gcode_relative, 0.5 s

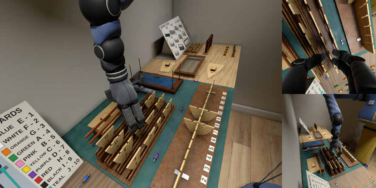R 758 51 138, -9 7 -99, -78 61 12, 16, tips 0 -20 176, 15 18 178, -15 18 178. Base. Camera 571 337 509, 34 -73 -59, -93 -34 -12

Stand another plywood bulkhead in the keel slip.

G91 G1 X70.9 Y34.6 Z-0.7 A-0.1 B0.0 C20.0 S15.6
